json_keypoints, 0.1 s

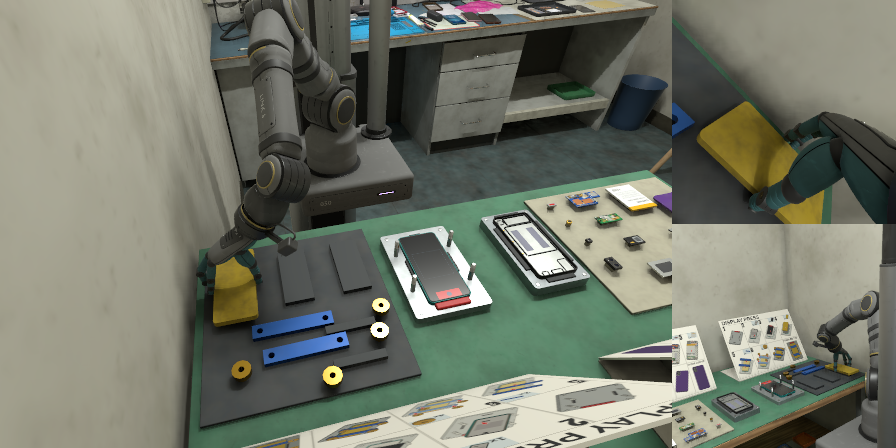R 455 -257 827, 0 -2 -100, 0 -100 2, 66, tips 13 0 105, 17 80 107, 3 78 106. Base. Camera 921 -167 1337, -74 14 -66, 22 97 -4
{"arm": {"points": [455.6, -255.0, 946.9, 455.6, -214.1, 826.1, 455.2, -300.5, 827.8], "thumb": [13.1, 0.0, 105.3], "index": [17.4, 80.1, 106.9], "middle": [3.0, 78.1, 105.6]}, "base": [0.0, 0.0, 0.000]}

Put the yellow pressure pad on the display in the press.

{"arm": {"points": [455.6, -253.6, 973.3, 455.6, -220.2, 852.7, 455.3, -291.5, 854.0], "thumb": [12.1, 9.9, 105.4], "index": [17.4, 77.7, 107.3], "middle": [3.3, 71.3, 105.3]}, "base": [0.0, -0.2, 0.000]}
